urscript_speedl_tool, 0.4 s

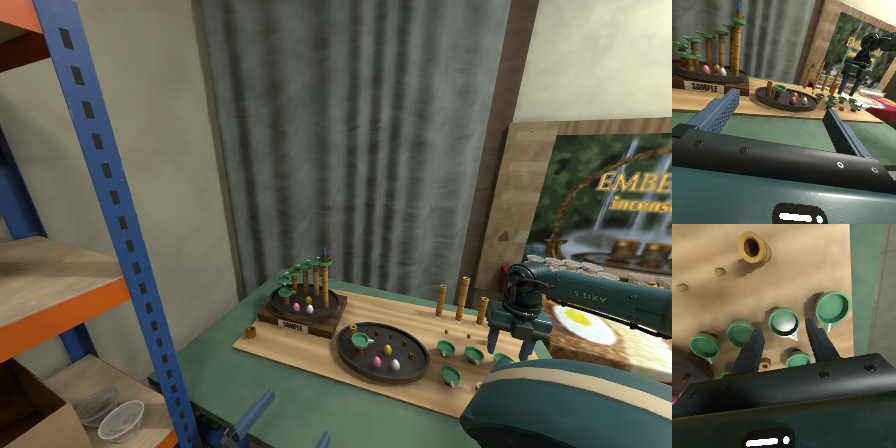R 417 465 424, 0 100 0, 92 0 -39, 54. L -70 418 251, 54 -7 84, 84 0 -54, 110. Base. Head -38 18. Camera 529, 0 31 95, 100 0 0

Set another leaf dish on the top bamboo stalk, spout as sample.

speedl(in_tool([0.001, 0.003, 0.016, 0.00, 0.00, 0.00]), a=5) # right
rq_move(129) # right
speedl(in_tool([0.000, 0.000, 0.000, 0.00, 0.00, 0.00]), a=5) # left
rq_move(0) # left
set_base([0.000, 0.000, 0.000])
set_head([0.00, 0.00])
